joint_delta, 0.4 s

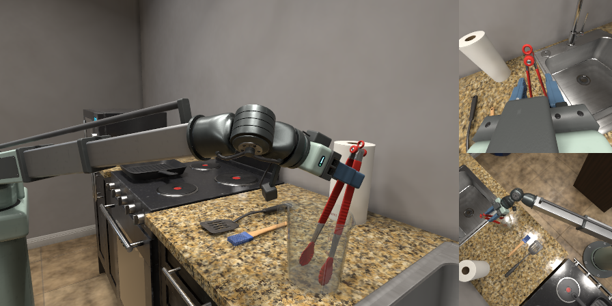R joints 64 102 243 275 52 -60 -58, 679 -946 210, 88 -24 -42, -26 -97 0, 40. Camera 197 -1242 350, 56 80 -19, 82 -57 2

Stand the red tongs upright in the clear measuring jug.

R500500500500500500500529
